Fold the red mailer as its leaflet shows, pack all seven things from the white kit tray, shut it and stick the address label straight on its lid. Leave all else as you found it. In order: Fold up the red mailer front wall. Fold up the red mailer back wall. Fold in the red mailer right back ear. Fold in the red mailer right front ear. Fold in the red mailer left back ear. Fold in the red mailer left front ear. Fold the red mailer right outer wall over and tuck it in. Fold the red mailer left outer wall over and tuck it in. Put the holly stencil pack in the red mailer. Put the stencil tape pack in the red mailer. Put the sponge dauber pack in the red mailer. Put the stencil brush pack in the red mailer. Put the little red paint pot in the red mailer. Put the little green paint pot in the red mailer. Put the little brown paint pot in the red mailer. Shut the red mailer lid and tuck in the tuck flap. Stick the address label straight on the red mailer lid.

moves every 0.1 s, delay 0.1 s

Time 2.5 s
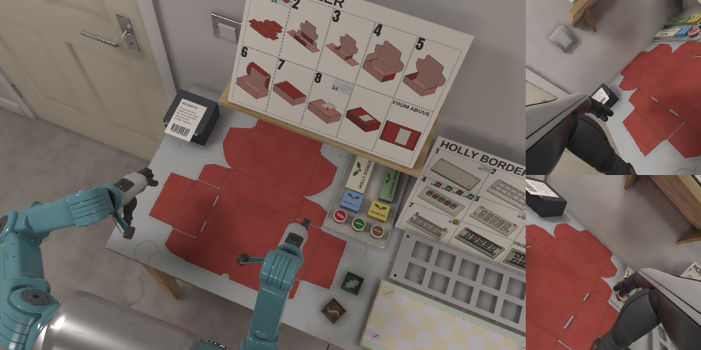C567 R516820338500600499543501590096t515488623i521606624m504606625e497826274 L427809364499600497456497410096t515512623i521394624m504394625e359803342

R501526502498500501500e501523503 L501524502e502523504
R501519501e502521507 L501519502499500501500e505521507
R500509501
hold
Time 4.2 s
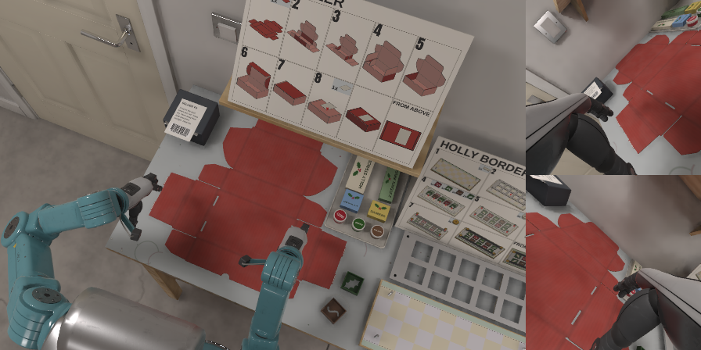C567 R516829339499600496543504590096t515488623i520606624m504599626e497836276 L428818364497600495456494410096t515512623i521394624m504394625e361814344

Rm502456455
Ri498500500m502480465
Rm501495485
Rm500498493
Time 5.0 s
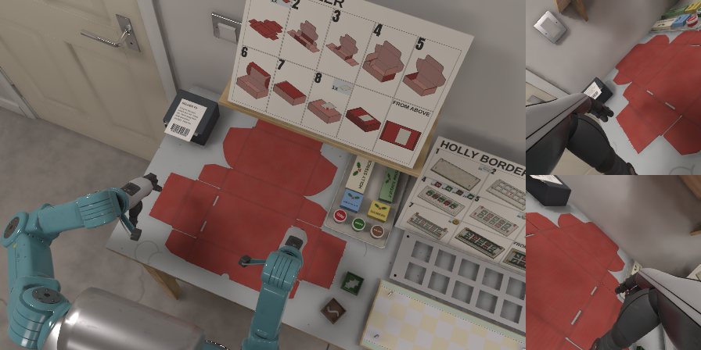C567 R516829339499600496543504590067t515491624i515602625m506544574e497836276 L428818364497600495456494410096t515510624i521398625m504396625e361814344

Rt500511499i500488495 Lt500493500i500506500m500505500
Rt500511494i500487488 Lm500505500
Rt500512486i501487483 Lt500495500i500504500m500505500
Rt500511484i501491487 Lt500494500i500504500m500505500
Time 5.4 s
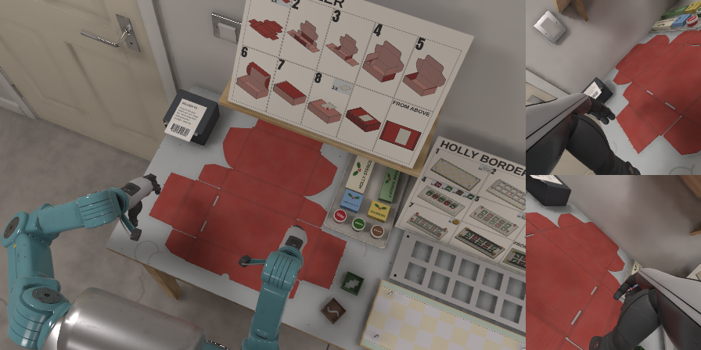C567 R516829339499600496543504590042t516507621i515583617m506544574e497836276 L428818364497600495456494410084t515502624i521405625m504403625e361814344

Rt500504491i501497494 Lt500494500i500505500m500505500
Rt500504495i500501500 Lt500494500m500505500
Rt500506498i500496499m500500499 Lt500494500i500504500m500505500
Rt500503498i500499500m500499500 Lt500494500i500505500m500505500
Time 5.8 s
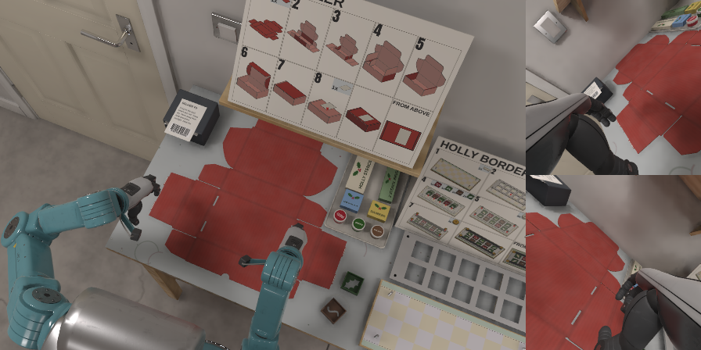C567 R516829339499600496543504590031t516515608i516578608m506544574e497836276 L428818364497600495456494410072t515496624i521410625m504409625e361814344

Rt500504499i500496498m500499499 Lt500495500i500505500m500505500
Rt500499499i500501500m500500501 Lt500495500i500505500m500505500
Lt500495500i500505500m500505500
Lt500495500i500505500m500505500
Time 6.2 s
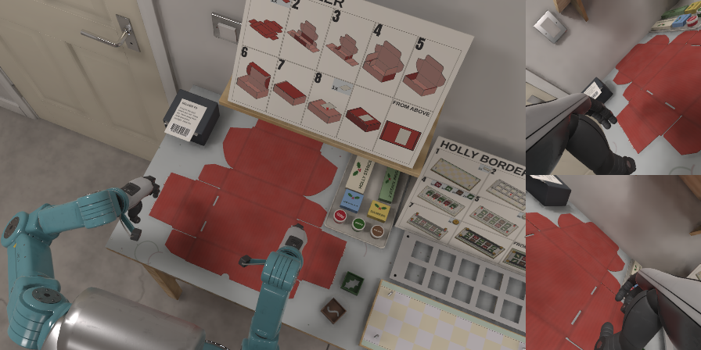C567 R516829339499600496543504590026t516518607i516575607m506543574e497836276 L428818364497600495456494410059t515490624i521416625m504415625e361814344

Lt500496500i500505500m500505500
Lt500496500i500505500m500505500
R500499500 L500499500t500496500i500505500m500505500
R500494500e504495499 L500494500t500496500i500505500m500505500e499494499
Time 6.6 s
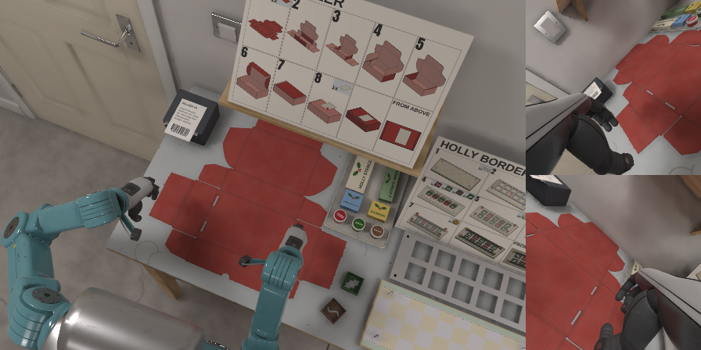C567 R516829339499600496543504590028t516517606i516576607m506544575e497836276 L428818364497600495456494410048t515485624i521422625m504421625e361814344

R500486500e507487497 L500486499t500496500i500505500m500505500e498485498
R500478499e510479497 L500478499t500497500i500505500m500505500e497477497
R500473499e513475498 L500474499t500496500i500505500m500505500e499473498
R500472500e508474499 L500472500t500496500i500505500m500505500e500473499
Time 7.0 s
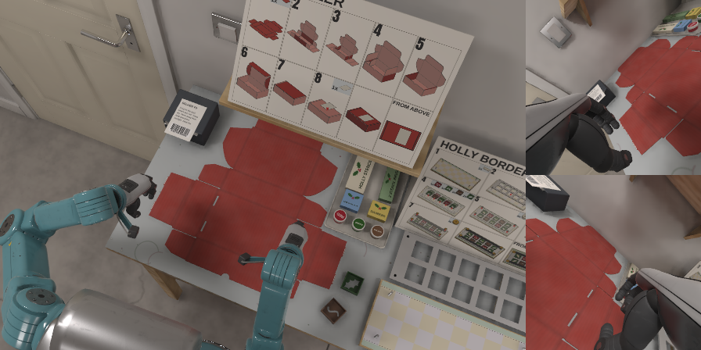C567 R516822338499600497543504590028t516517606i516576607m506544575e500831275 L428811364497600495456495410038t515481624i521428625m504427625e361808344

R500476501500500500500e511475497 L500475500t500496500i500505500m500505500e499474498
R500480500e522477493 L500480501t500496500i500505500m500505500e497477496
R500487500e522480489 L500487501t500496500i500505500m500505500e495480493
R501495500 Lt500496500i500505500m500505500
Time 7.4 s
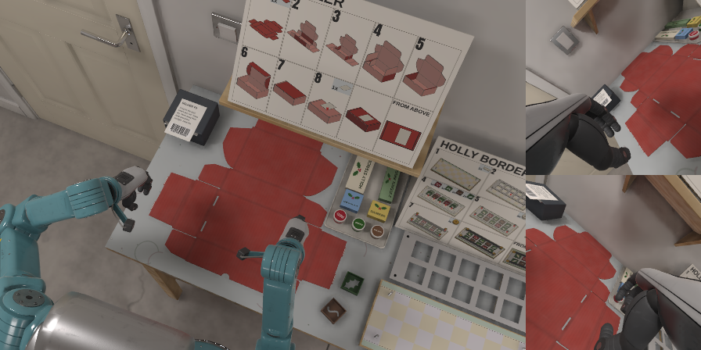C567 R516812339499600496543504590028t516517606i516576607m506544575e506820274 L428801364497600495456494410027t516476624i521434625m504433625e360797343

L500500500t500496500i500505500m500505500
Lt499496500i500506500m500505500
Lt499496500i500506500m500505500
Lt500495500i500506500m500505500
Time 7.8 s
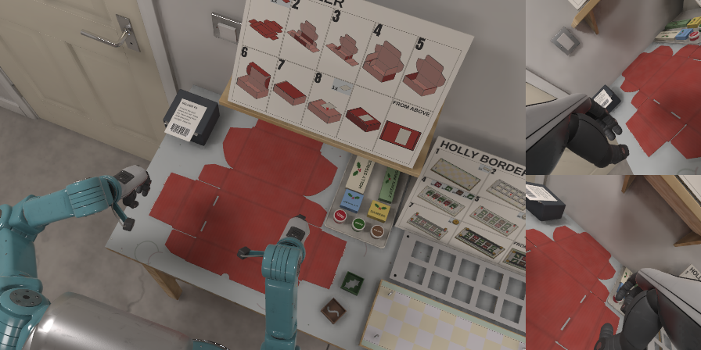C567 R516812339499600496543504590028t516517606i516576607m506544575e509817272 L428801365497600495456494410016t515471624i521441626m505440625e359794342

Lt500495500i500506500m500505500
Lt500495500i500506500m500505500
Lt500495500m500505500
Lt500495500m500505500
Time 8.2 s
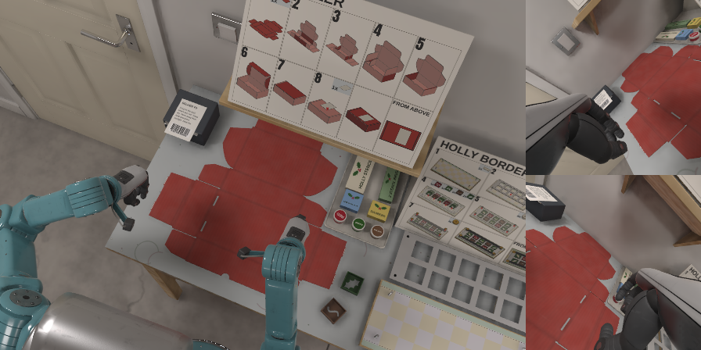C567 R516812339499600497543504590028t516517606i516576607m506544575e509817272 L428801364497600495456494410004t515466624i521447626m505446626e359794342

R495504499e504501495 L505503501501504499500t500495500e497498499
R489510497502499500500e507505487 L514509503501510499500t500495500e493495499
R485515495503499499500e509508482 L520514504502515498500t500495500
R483516495503499499500e509508482 L521516504502516497500t500494498i500504498m500502499
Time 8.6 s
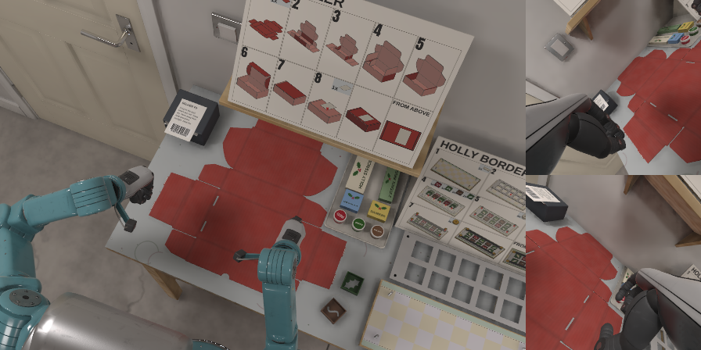C567 R513815338499600498543502590028t516517606i516576607m506544575e510818270 L432803365497600497448496415000t515461625i521449626m505450626e358793341

R483517495502499499500e510506483 L521517504502516497500t501486494i499510495m500504497
R484516496502498499500e510504483 L521517504502516498500t503475488i498518491m500508495
R485517495503498499500e511504483 L520519503502516498500t506462477i497527485m501513492
R485517495503499499500e512503484 L520519504502516497500m501512493
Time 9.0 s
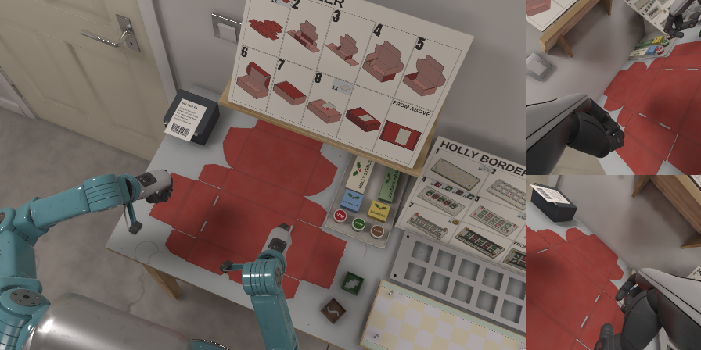C567 R506822336501600502541498591028t516517606i516576607m506544575e514821262 L441810367500600500429500429000t514456623i522450625m504452624e359796340

R485518494502499499500e512502485 L519520504502516497500t507466479
R485517495502499500500e512501487 L519520503502517497500
R486518494503499500500 L519521502502516497500t507468480
R487519494503499499500 L520520502502516497500
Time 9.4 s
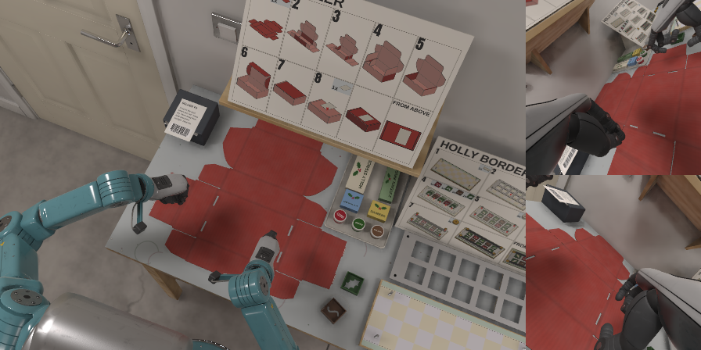C567 R500829334503600506540494592028t516517606i516576607m506544575e519822256 L449819368504600502414504448000t513453622i522452625m504453624e360799339

R487519494503499499500e499505484 L519520502502516497500
R487518494502499499500 L518521503502516498500
R488518494502499499500e493506484 L518522503501516498500
R488519493 L518523502501516497500
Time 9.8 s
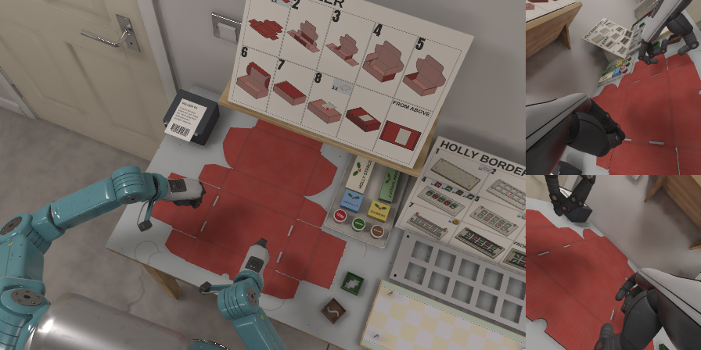C567 R495837331504599509538490592028t516517606i516576607m506544575e519824250 L457828369508600503405508470000t513453622i522452625m504453624e364801338

R488519493502500500500 L517525502501516497500
R488519493 L517526502501516497500
R489520493501500500500 L517527502500516497500
R490520493501499499500 L516527502500516498500
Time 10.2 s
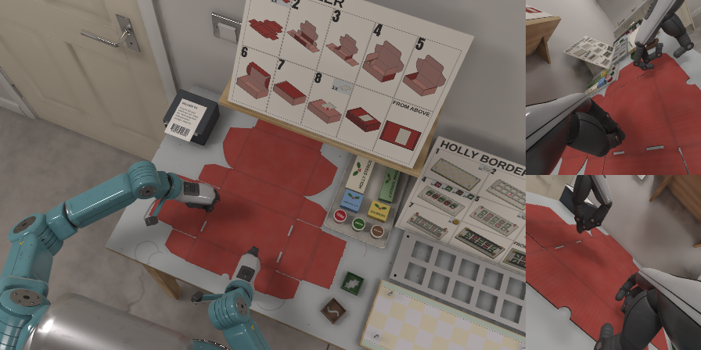C567 R490845329504599511538488592028t516517606i516576607m506544575e516826243 L465839370512599501401512493000t513453622i522452625m504453624e370803339

R493515495 L512521501501512498500
R497506497501500500500
R499501499 L501502500500501500500
L499500500
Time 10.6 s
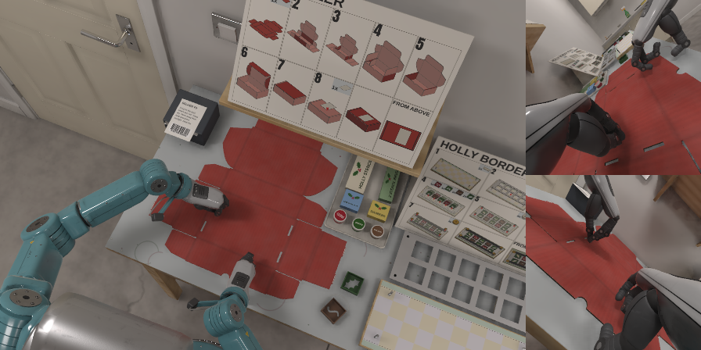C567 R487850327505599513538486592028t516517606i516576607m506544575e514827239 L469845371515599500401515507000t513453622i522452625m504453624e377805340

hold
L500502500
R501502501502500499500 L500505500
R501503503504500498500 L500509500
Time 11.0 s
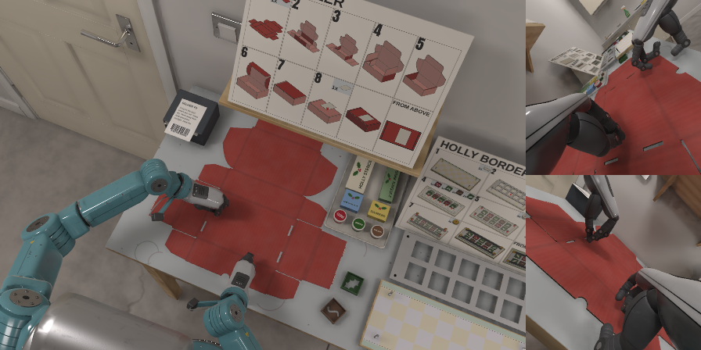C567 R487850327505599513538486592028t516517606i516576607m506544575e514827239 L469846371514599500401514507000t513453622i522452625m504453624e377805340

R501504503504500498500 L500508500
R501503503504500499500 L500505500
R501502502 L500503500
R501502501 L500504500
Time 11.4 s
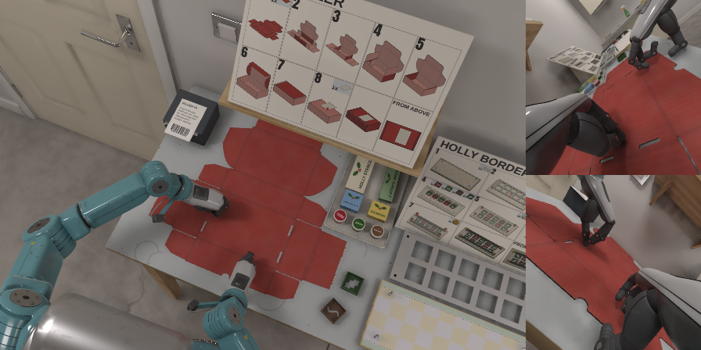C567 R488851328507598519537480591028t516517606i516576607m506544575e515826237 L469848371514599500401514507000t513453622i521452625m504452624e377805339

R501502501
hold
R501501501
R500501501
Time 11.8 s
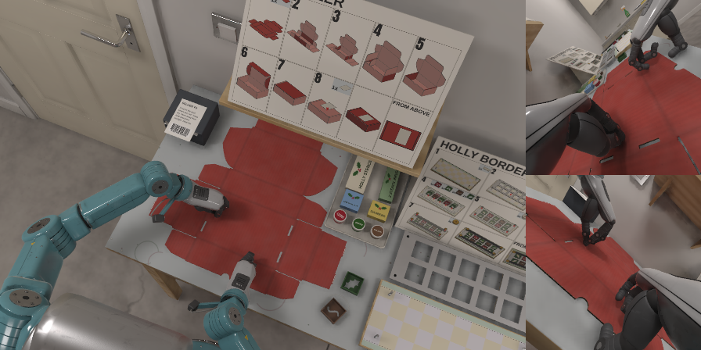C567 R488852329507598519537480591028t516517606i516576607m506544575e515826237 L469848371515599500401515507000t513453622i521452625m504452624e377805339

R500501501
hold
hold
R501500502
R501500503
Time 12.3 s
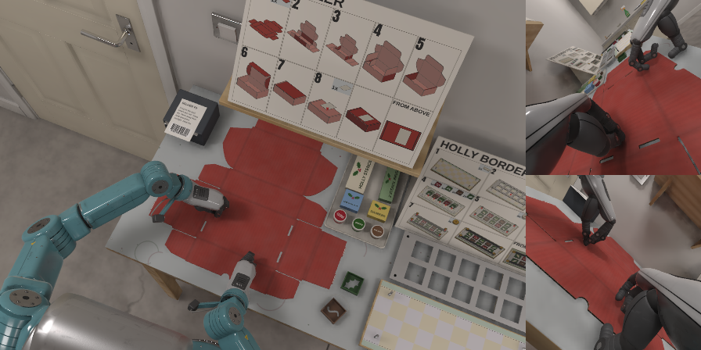C567 R488852329507598519537480591028t516517606i516576607m506544575e515826237 L469848371515599500401515507000t513453622i521452625m504452624e377805339

R501500503
R501500503
R501501503
R501501503t501501500
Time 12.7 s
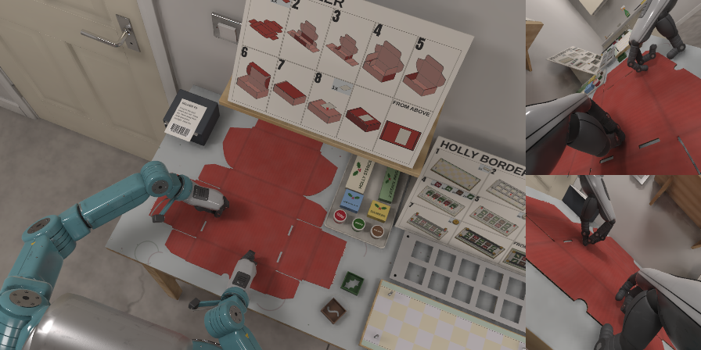C567 R489852330507598519537480591028t516517607i516576607m506544575e515826238 L469848371515599500401515507000t513453622i521452625m504452624e377805339

R501501503
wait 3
R500500501t501501499
R500499501
R500498501
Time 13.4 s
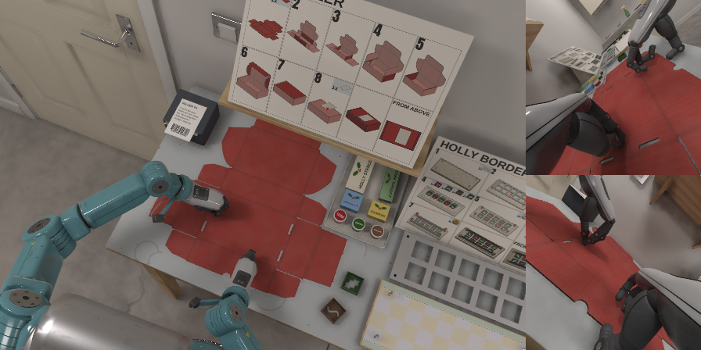C567 R489852330507598519537480591028t516517607i516576607m506544575e515826238 L469848371515599500401515507000t513453622i521452625m504452624e377805339

R500498502t500501499
R500497502
R501496502
R501496502
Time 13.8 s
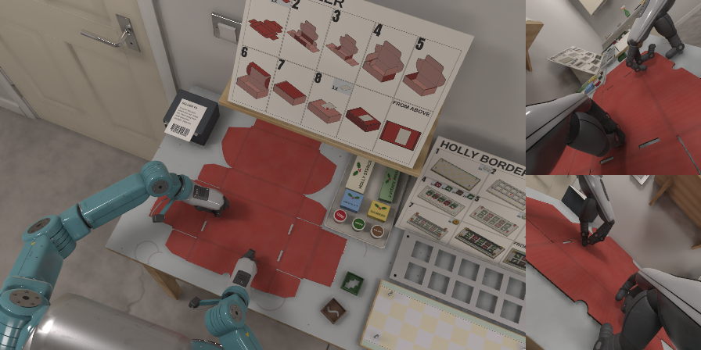C567 R489851330507598519537480591028t517517607i516576607m506544575e515826239 L469848371515599500401515507000t513453622i521452625m504452624e377805339

R501497502t500502499
R501497502t499502499
R501496502
R501496502
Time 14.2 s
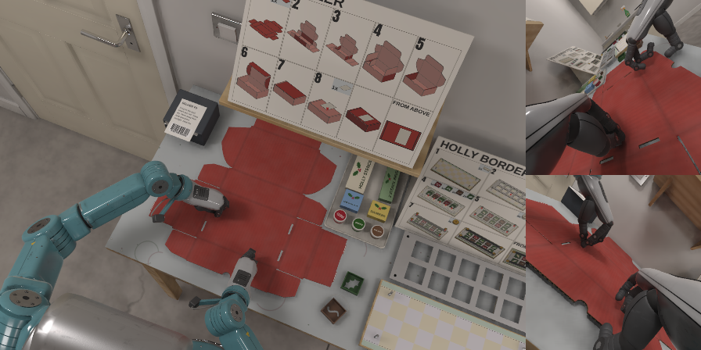C567 R489850330507598519537480591028t517517607i516576607m506544575e515826239 L469848371515599500401515507000t513453622i521452625m504452624e377805339

R501497502
R500499501t500499500
hold
hold
hold
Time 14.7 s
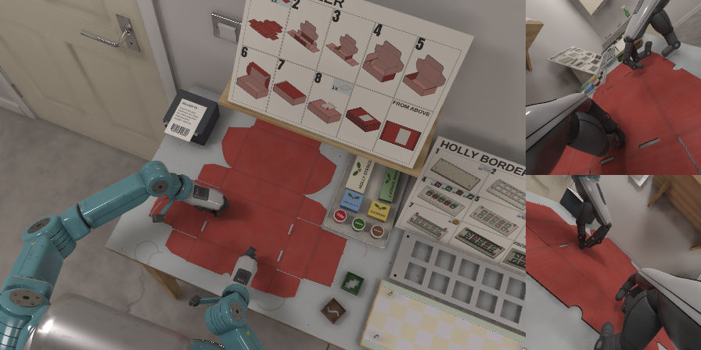C567 R489849331507598519537480591027t516518606i516576607m506544575e515826240 L469848371515599500401515507000t513453622i521452625m504452624e377805339

R499500498500500499500t500499500 L503496497500504502500t506474486i497518490m501505497
R499501496501499499500 L509489495501508505500t503503500i500492501m499483503
R499501495 L520487495501511506500t502539505i501463504m499460504
R500502495501499500500 L528493494501512506500t501545504i500453501m500456502
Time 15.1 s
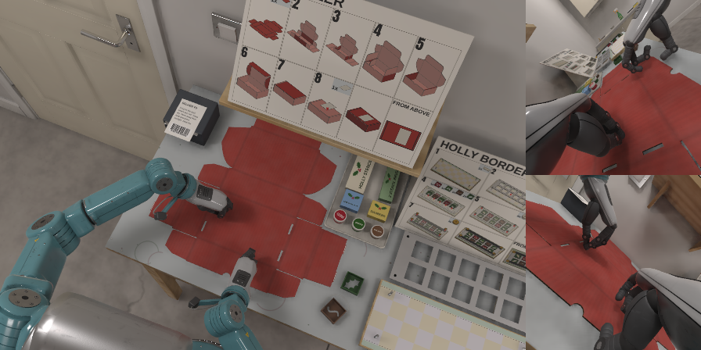C567 R489849330508598520536479591027t516518606i516576607m506544575e515826239 L471846369510599500402510514000t514454622i522447626m504444625e380804341

R499502497 L531501493501513506500t501545501i499465500
R499502498500499500500 L527507493502513506500i499480496m501482497
R500502499 L516507495501509503500t500512498i499492498m500492498
R501503499 L506505498
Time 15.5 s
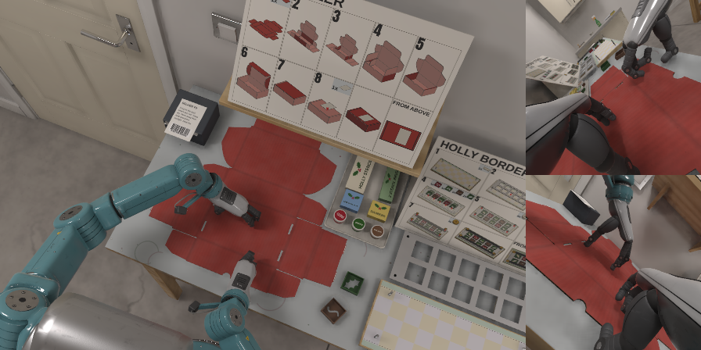C567 R489850329508598520535478591027t516517606i516576607m506544575e516826237 L482847367502600500405502532084t515503625i521404626m504403626e396800345

R500504500 L500504500
R499504500 L500504500
R500503500501500500500 L500504500
R500502501 L500504500
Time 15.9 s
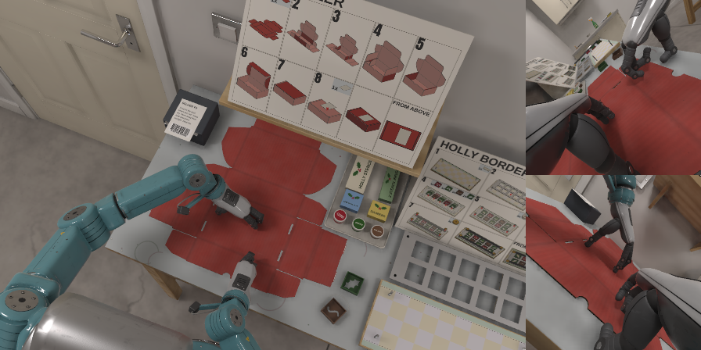C567 R489851329508598521535478591027t516517606i516576607m506544575e516826236 L483848366502600500406502533090t515506625i521400626m504401625e398800344

R501502501 L500505500
R500502501 L500506500t500499500
R501502501 L499506500500500501500
R500501501 Lm500498501
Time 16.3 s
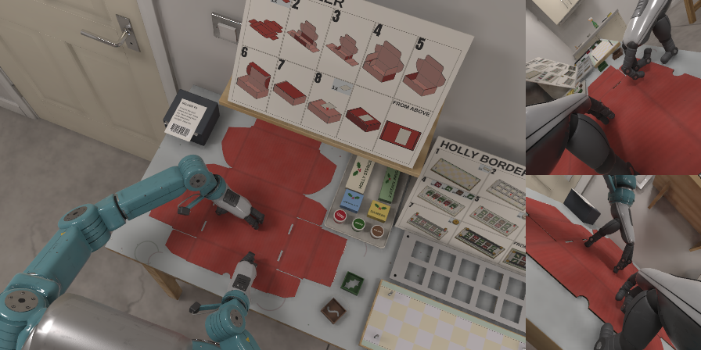C567 R489852329508597521535477591027t516518606i516576607m506544575e516826236 L483848366502600500406502533091t515507624i521400626m504402625e398800344

Lt500497500
hold
hold
R501501502 Lt500497501
hold
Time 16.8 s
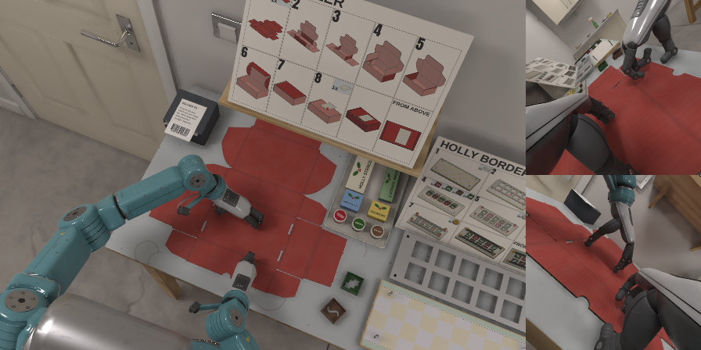C567 R489852329508597521535477591027t516518606i516576607m506544575e516826236 L483848367502600500406502533091t515507624i521400626m504401625e398801344

R501501503 Lt500496501m499498501
R502501503
R502501503t501499500 Lt499496501
R502501503
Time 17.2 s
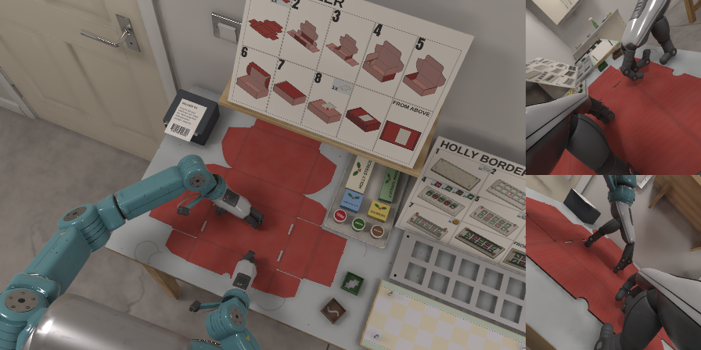C567 R489852330508597521535478591027t516518606i516576607m506544575e516826237 L483848367502600500406502533090t515507624i521400626m504401625e398801344

R501501503
R501501503 Lt499496501
Lm500497501
hold
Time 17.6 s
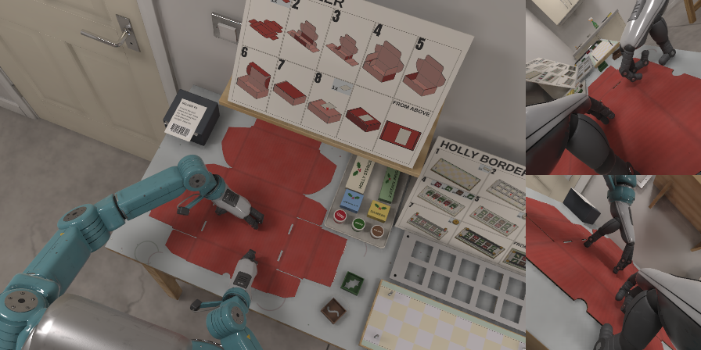C567 R489852330508597521535478591028t516516607i516576607m506544575e516826237 L483848367503600500406502533090t515506625i521400626m504401626e398801344

Rt501501500 Lt500496501
R501502502 Lm499497500
hold
R501501502t500501500 Lt500497501m500498500
R501500503 Lt500495501i500503501m500501500
R501499503 Lt500491501i500506501m500502500
R502498503t500502499 Lt500488501i500507501m500503500
R502497503 Lt500488502
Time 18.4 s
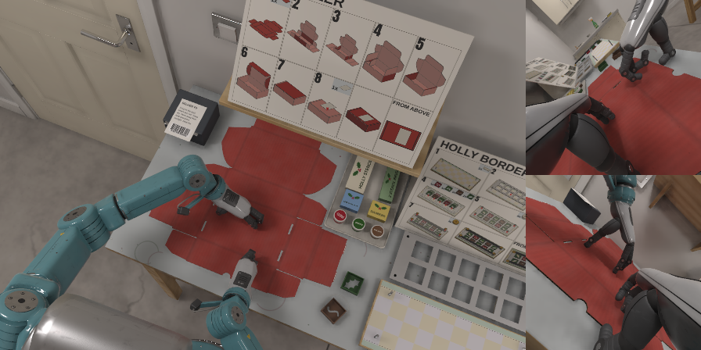C567 R489852330508598521535478591028t516516607i516576607m506544575e516826237 L483848366502600500406502533088t515506625i521403626m504401625e398801344

R501497503 Lt500490501
R501496503 Lt500494501i499500500
R501496503t500503498 Lt500496501i500499500m500501501
R502496503 Lt500498500i500498499m500501500
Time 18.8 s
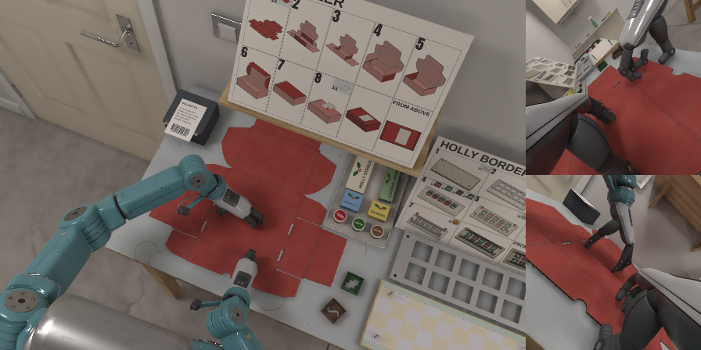C567 R489851330508597521535478591028t516516607i516576607m506544575e516826238 L483848366502600500406501533084t515503625i521406627m504401625e398800344

R501496503 Li500497499
R501496504 Lt500499500
R501496504 Lt500499500i500498500m500500501
Rt499503498
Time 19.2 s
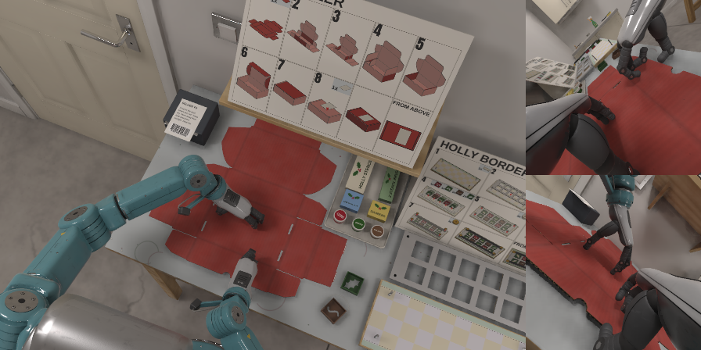C567 R489850330508598521535478591028t517517607i516576607m506544575e516826238 L483848366502600500406501533086t515504624i521403626m504402625e399800344

Li500499500
Lt501500500m500499500
R502498504
hold
hold
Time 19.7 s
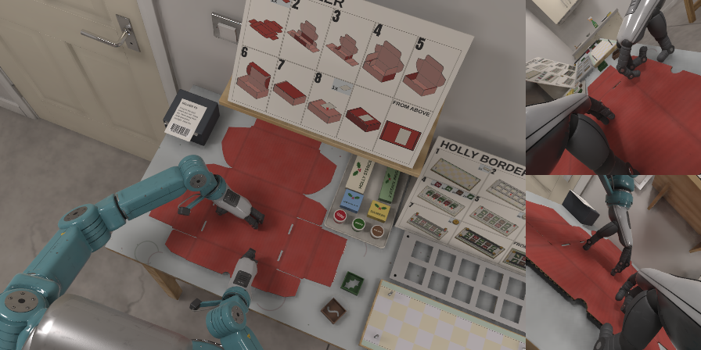C567 R489850330508598521535478591028t516517607i516576607m506544575e516826238 L483848366502600500406502533087t515505624i521402626m504402625e398800344

R502496504
R502493505
R503492505
R503492506t499503497
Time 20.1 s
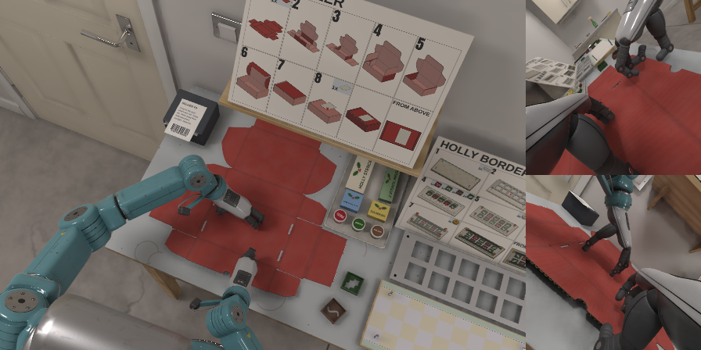C567 R489848330508598521535478591028t516517607i516576607m506544575e516826238 L483848366502600500406501533087t515505624i521402626m504402625e399800344

R503492506
R501494503t500498500
R500493503t501497501
R501494503
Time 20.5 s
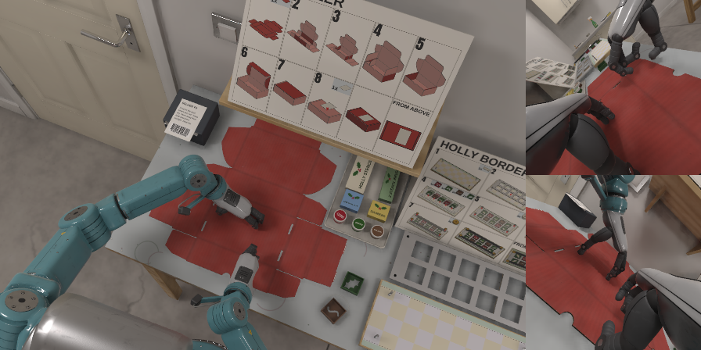C567 R490845332508597521535477591025t516520605i516576607m506544575e516826240 L483848366502600500406501533088t515505624i521402626m504402625e399800344

R501494504t500498501
R501495504e503498507
R501494504
R502495504
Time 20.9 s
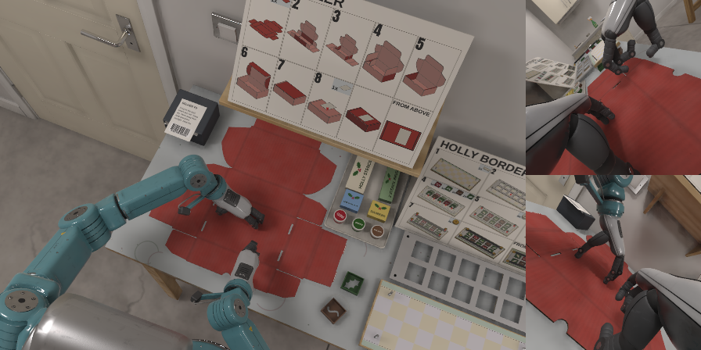C567 R490843333508597521535477591027t516518607i516576607m506544575e516826243 L483848366502600500406502533088t515505624i521402626m504402625e399800344

R502495504
R502495504
R502495505
R502495505
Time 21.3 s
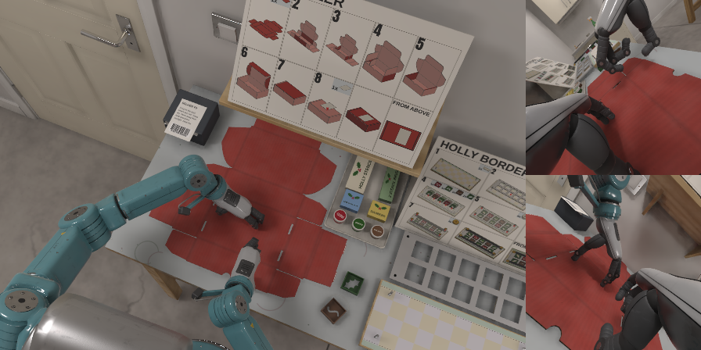C567 R491840335508597521535477591027t516517607i516576607m506544575e516825245 L483848366502600500406501533088t515505624i521402626m504402625e399800344

R502496506
R502496506
R502496506
R502497505
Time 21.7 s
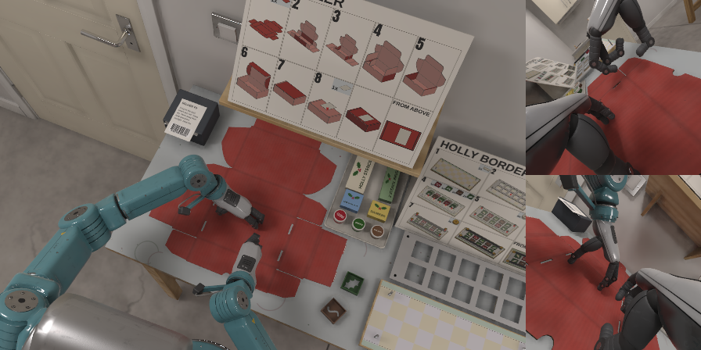C567 R492838337508597521535477591027t516517607i516576607m506544575e516825247 L483848366502600500406502533088t515505624i521402626m504402625e399800344

hold
R501500501
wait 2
R499499499
R499498498
